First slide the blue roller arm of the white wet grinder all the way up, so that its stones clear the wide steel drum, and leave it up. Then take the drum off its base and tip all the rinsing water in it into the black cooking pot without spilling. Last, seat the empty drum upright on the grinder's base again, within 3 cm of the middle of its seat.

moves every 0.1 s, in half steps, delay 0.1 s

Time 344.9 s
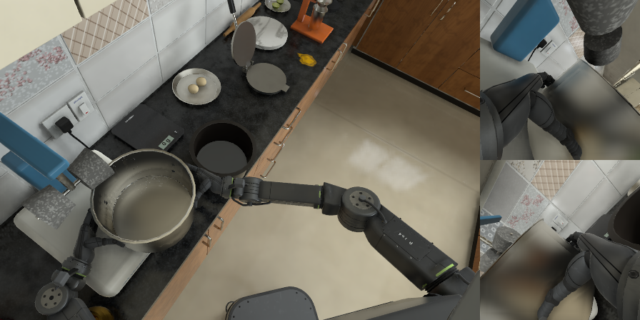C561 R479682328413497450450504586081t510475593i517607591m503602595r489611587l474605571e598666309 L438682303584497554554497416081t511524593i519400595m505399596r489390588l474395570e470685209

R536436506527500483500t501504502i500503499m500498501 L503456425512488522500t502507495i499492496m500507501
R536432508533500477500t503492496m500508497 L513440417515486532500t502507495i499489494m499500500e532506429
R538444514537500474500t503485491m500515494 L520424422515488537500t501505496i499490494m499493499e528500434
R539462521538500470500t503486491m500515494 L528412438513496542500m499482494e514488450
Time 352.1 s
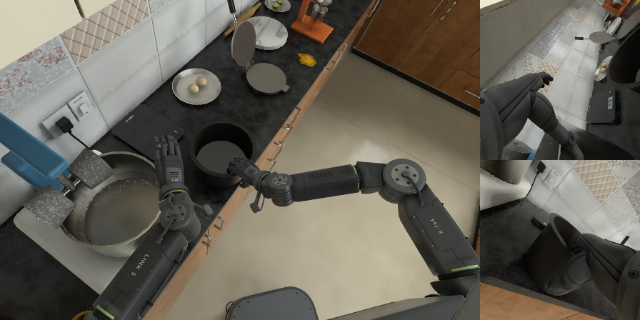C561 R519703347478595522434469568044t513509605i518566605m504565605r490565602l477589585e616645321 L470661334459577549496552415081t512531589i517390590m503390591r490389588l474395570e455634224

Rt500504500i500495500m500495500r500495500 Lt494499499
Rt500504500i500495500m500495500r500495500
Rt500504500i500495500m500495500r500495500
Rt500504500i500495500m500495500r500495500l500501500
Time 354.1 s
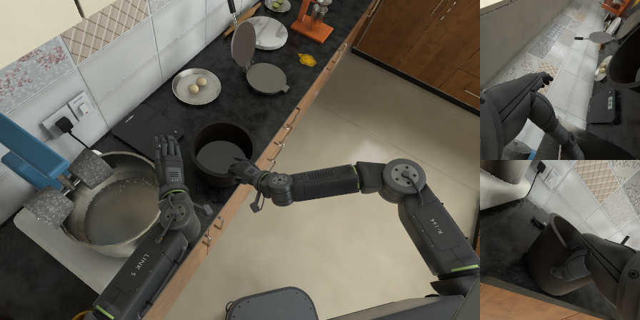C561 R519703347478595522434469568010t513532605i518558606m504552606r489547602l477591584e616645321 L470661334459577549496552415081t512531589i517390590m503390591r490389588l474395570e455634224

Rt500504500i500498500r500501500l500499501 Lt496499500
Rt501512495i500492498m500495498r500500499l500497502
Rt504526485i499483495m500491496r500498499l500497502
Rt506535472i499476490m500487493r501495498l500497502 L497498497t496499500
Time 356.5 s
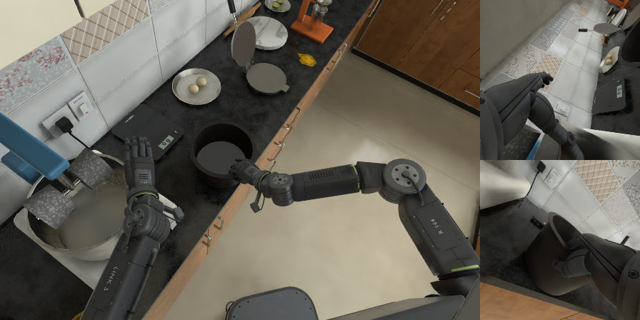C561 R519703348478595522434469568000t518543601i520552605m506548605r490544601l477583589e616645321 L454661332459577549497552415081t512531588i517390590m503390591r490389588l474395570e455642216

hold
Rt497528479i503479490r500495498l500497501
hold
Rt496527479m499488493r500496498l500496501
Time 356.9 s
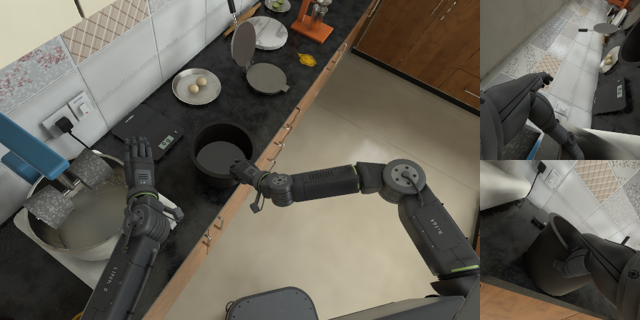C561 R519704347478595522433469568000t516543601i514552604m505548605r490545601l477580590e616645321 L454661332459577549497552415081t512531589i517390590m503390591r490389588l474395570e455642216

Rl500497501 Lt493499501
Rl500497501
hold
hold
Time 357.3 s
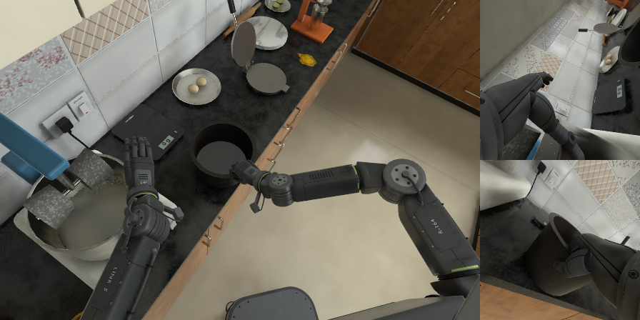C561 R519704347478595522433469568000t515543601i515552604m502548604r489545601l477573592e616645321 L454661332459577549497552415081t512531589i517390590m503390591r490389588l474395570e455642216

hold
hold
hold
R503490499 L504496500t493499500
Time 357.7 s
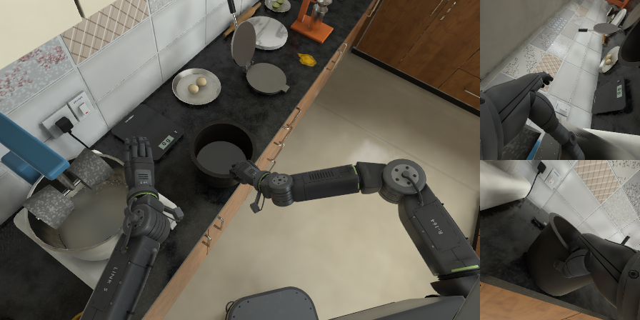C561 R519704347478595522433469568000t515543601i515552604m501548604r489545601l477572593e616645321 L454661332459577549497552415081t512531589i517390590m503390591r490389588l474395570e455642216

R503484499 L512494498
R505476504 L524490499
R511470509 L535484499t495499499
R520472524 L545474497
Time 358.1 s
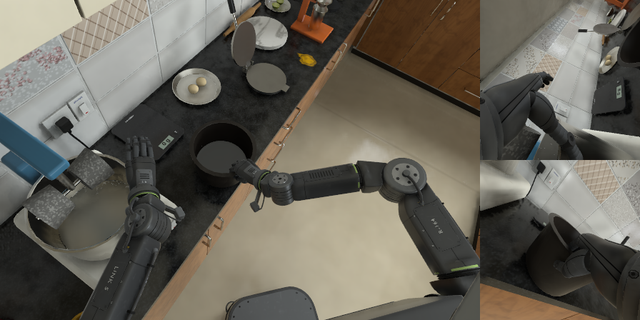C561 R519702348478595521433469568000t515543601i515552604m501548604r489545601l477572593e617644321 L455660332459577549496552415081t509531589i517390590m503390591r490389588l474395570e455641217

R528476538 L551464493t504500500
R534482553 L553450487t506501500
R537490563 L548440483
R539494568 L542438483t503501500
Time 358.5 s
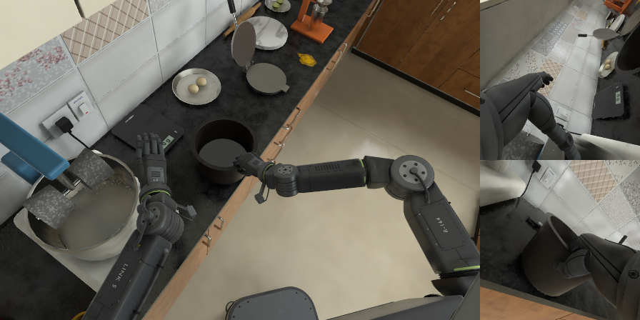C561 R522699353478595521433470568000t514542601i515551604m501548604r489546601l477572593e620641321 L463655331459577549496552415081t510531589i517390590m503390591r490389588l474395570e455639218

R542496572t497529479m503487493r501493497 L537436483
R542496570 L535440484
R543494568 L532446485
R544494566 L526454485
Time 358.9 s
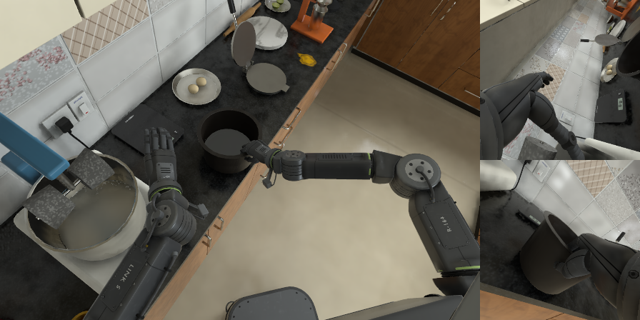C561 R528699365478595521433470568000t514542601i515551604m504549605r489547602l477572593e624640322 L469645329459577549496552415081t512531589i517390590m503390591r490389588l474395570e455636219

R544494566i501481491m500488493l500501500 L521462487
R543494563 L515470489
R540494560i500483492r502491496 L512476492
R535494556t498531478i496488495 L509484493
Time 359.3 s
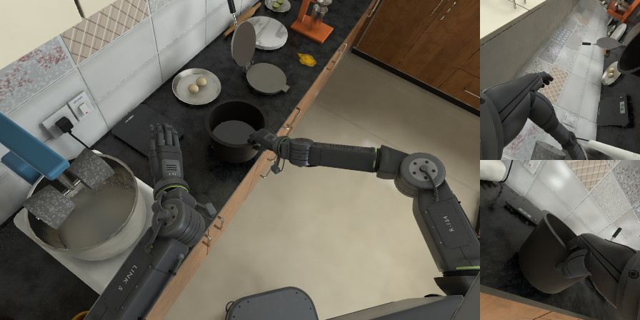C561 R535699376478595521433470568000t514540602i522550604m504549605r489548602l476573592e626639322 L472639327459577549496552415081t512531589i517390590m503390591r490389588l474395570e455633220

R533496551i495490496
R529498545i496488495e496510500
R525502539i497486494r501489494
R519510527502504501500
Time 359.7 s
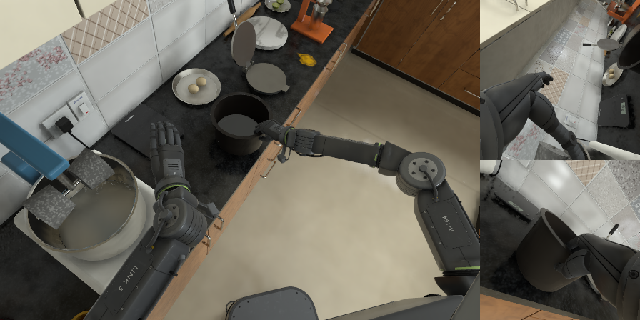C561 R540699385478595521433470568000t512541602i519550604m504549605r490549603l476574592e626638322 L473637327459577549495552415081t512531589i517390590m503390591r490389588l474395570e455633220

R511516515
R506518507
R502516501t502530478i499486493
hold
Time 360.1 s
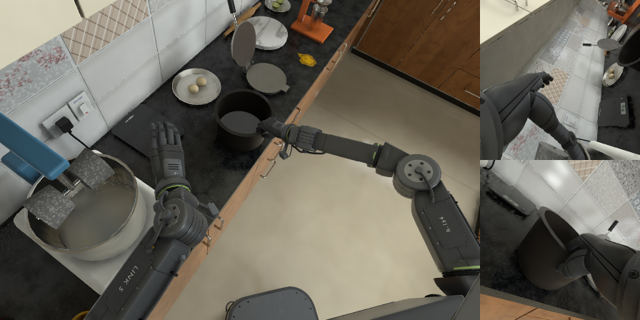C561 R542702389478595522434469568000t510540602i518550604m504549605r489550602l477574592e625641322 L473637327459577549495552415081t512531589i517390590m503390591r490389588l474395570e455633220

hold
R503500497t503531478i498487494
hold
hold
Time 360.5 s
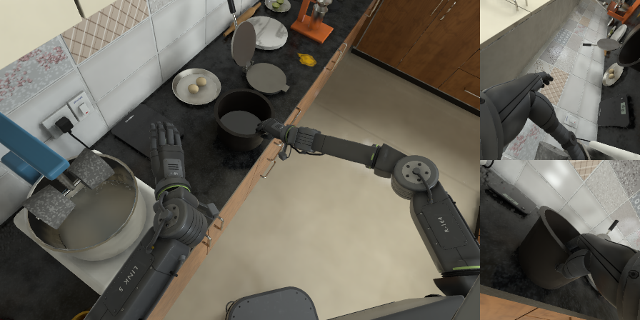C561 R542703389478595522434469568000t511540602i519550604m504549605r489550602l477573592e624642322 L473637327459577549495552415081t512531589i517390590m503390591r490389588l474395570e455633220

R503496497502502501500
Rt504530479i498486494m500487493 L503498499
hold
hold
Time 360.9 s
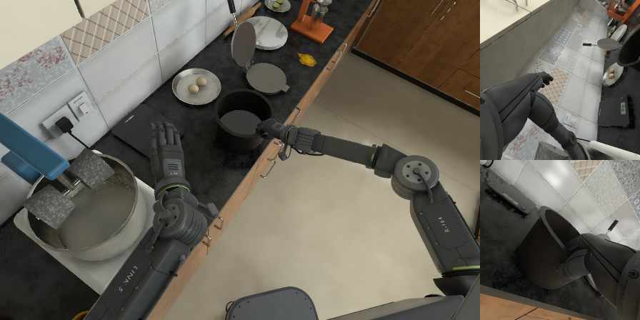C561 R542703389478595523434469568000t511541602i519550604m504549605r489550602l477573592e625642322 L473637327459577549495552415081t512531589i517390590m503390591r490389588l474395570e455632220

hold
R503496497
hold
hold
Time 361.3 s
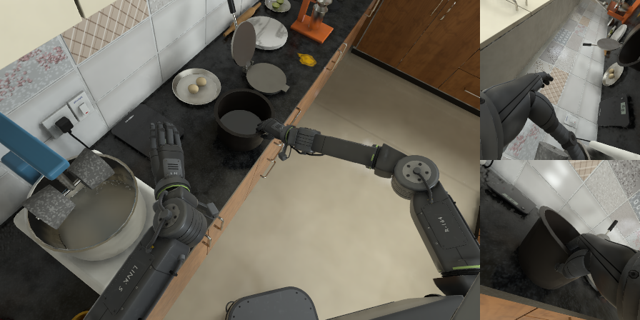C561 R542703389478595523434469568000t511541602i518550604m504549605r489550602l477573592e625642322 L473637327459577549495552415081t512531589i517390590m503390591r490389588l474395570e455632220

R503498497500500500500t503522487i500490496m500491495r501492497
Rt501507497i500497499m500497499r500497499
Rt500499500i500501500m500501500r500501500l500501500
Rt499499500i499501500m500501500r500501500l500502499
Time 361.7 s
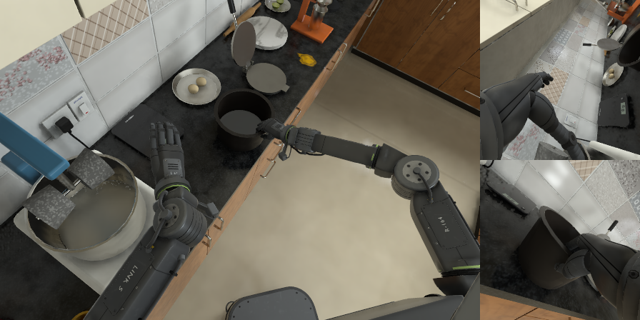C561 R542703389478595522434469568000t511540602i518551604m504550605r489550603l477573592e625642322 L473637327459577549495552415081t512531589i517390590m503390591r490389588l474395570e455632220

Rt499498500i500502500m500502500r500502500
Rt500498500i500502500m500502500r500502500l500503499
Rt500490500i500507500m500506499r500506499l500504499
Rt501480501i500513501m500511500r500511499l500509496
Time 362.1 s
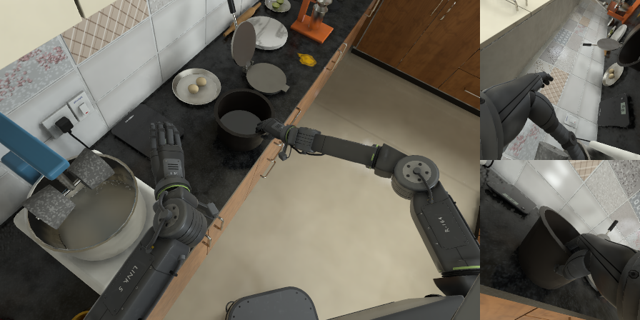C561 R542703389478595523434469568003t511537602i518553604m504553605r489553603l477575592e625642322 L473637327459577549495552415081t512531589i517390590m503390591r490389588l474395570e455632220

Rt501476502i500518501m499515500r500515500l498516492
Rt501476502i500520501m499517501r500513501l500518489
Rt501483501i500515500m499513500r500513500
Ri500507500l501504497
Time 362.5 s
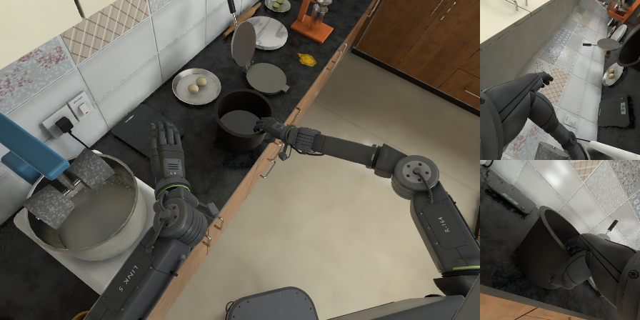C561 R542703389478595523434469568042t512514604i518571605m504568605r489567603l475590585e625642322 L473637327459577549495552415081t512531589i517390590m503390591r490389588l474395570e455632220

Ri499500500l500500499
Rt500498500i500497500l499500500
Rt500499500i500497500l500499501
Rl500498502
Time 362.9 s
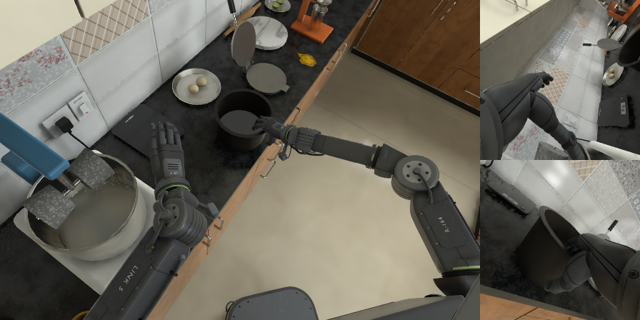C561 R542703389478595523434469568059t512504605i517577605m503575605r489575602l477592583e625642322 L473637327459577549495552415081t512531589i517390590m503390591r490389588l474395570e455632220

Ri500499500l500496502
Rl500496503
Rl500497502
Rl500497502
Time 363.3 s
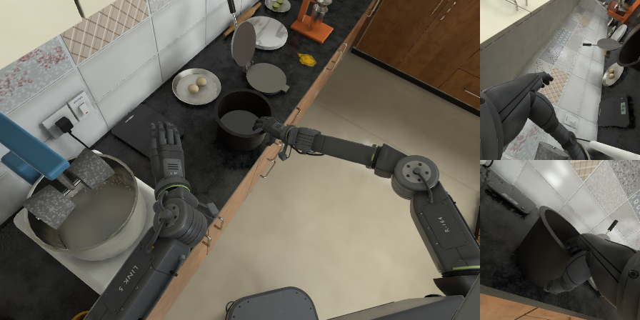C561 R542703389478595523434469568059t512504605i518575605m503575605r489575602l476588585e625642322 L473637327459577549495552415081t512531589i517390590m503390591r490389588l474395570e455632220

Rl500496502
R502492496l500496502
R502480496l500497502e502498501
R502462496498498499500l500497502e508492501
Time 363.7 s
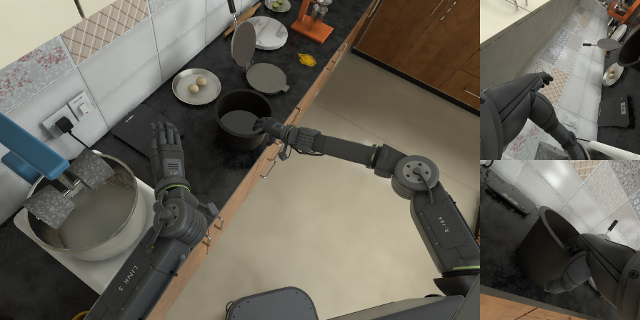C561 R542702389478595523434469568059t512504605i518575605m503575605r489575602l476584588e625642322 L473637327459577549495552415081t512531589i517390590m503390591r490389588l474395570e455632220

R503442497l500497502e511478500
R504418495l500496502e513456499
R508402490l500496502
R515392480l500496501
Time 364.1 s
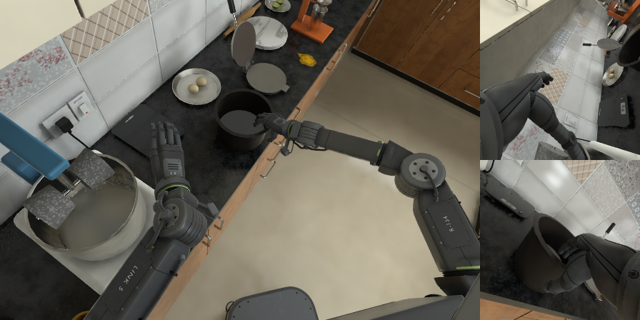C561 R542693389479595522433469568059t512504605i518575605m503575605r489575602l476580590e628636322 L473637327459577549495552415081t512531589i517390590m503390591r490389588l474395570e455632220

R522396472
R532406466
R535420463
R533434462
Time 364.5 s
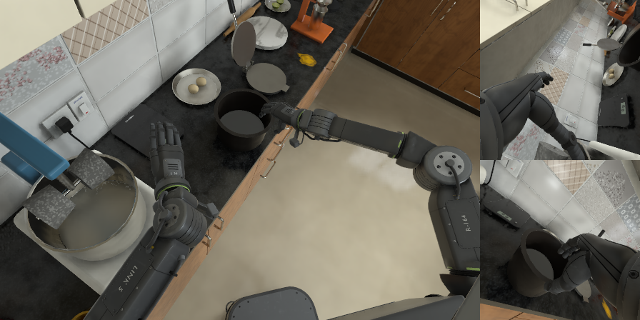C561 R545678386478595522433469568059t512504605i518575605m503575605r489575602l476576591e633628322 L473637327459577549495552415081t512531589i517390590m503390591r490389588l474395570e455632220

R529446467
R522460472
R517474481
R512486488
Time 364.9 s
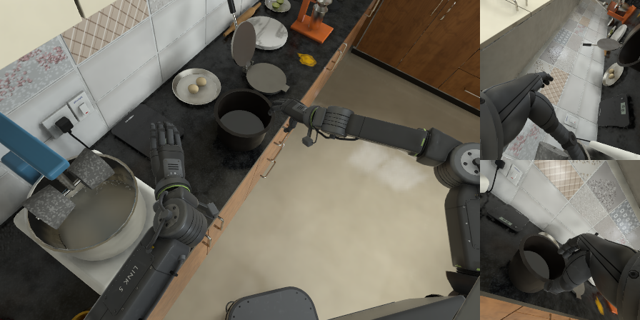C561 R550668381478595522433469568059t512504605i518575605m503575605r489575602l476576591e641621320 L473637327459577549495552415081t512531589i517390590m503390591r490389588l474395570e455632220

hold
hold
hold
hold
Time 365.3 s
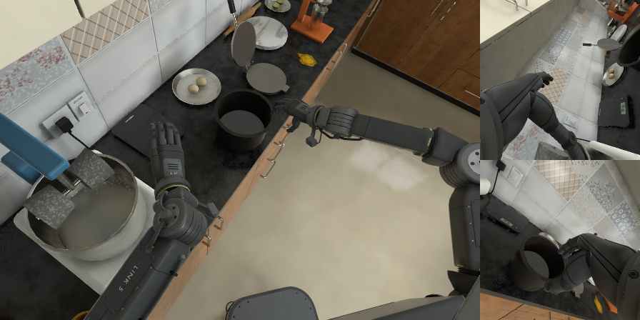C561 R551666379479595522433470568059t512504605i518575605m503575605r489575602l476576591e642620319 L473637327459577549495552415081t512531589i517390590m503390591r490389588l474395570e455632220

hold
hold
hold
hold
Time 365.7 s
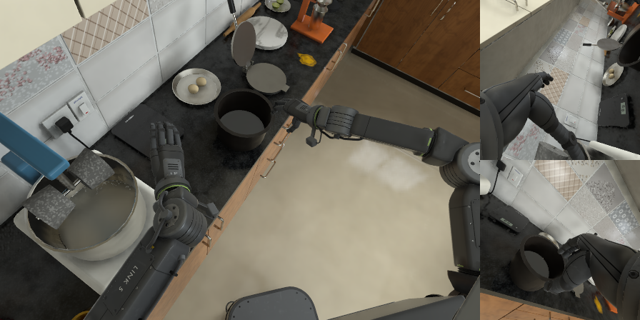C561 R551666379479595522433470568059t512504605i518575605m503575605r489575602l476576591e642620319 L473637327459577549495552415081t512531589i517390590m503390591r490389588l474395570e455632220

hold
hold
hold
hold
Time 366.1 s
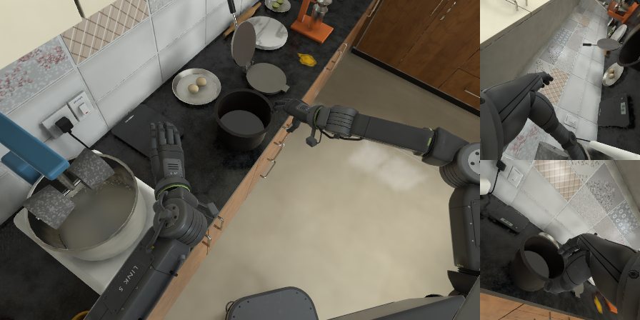C561 R551666379479595522433470568059t512504605i518575605m503575605r489575602l476576591e642620319 L473637327459577549495552415081t512531589i517390590m503390591r490389588l474395570e455632220

hold
hold
hold
hold
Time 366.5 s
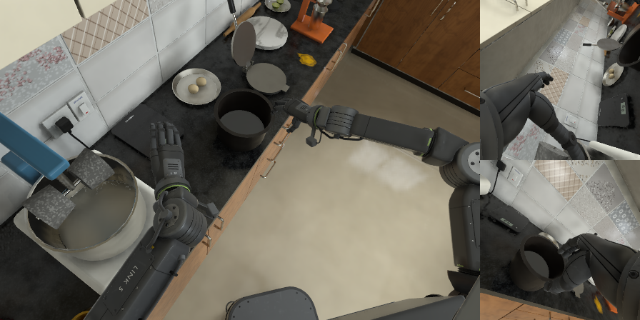C561 R551666379479595522433470568059t512504605i518575605m503575605r489575602l476576591e642620319 L473637327459577549495552415081t512531589i517390590m503390591r490389588l474395570e455632220

done
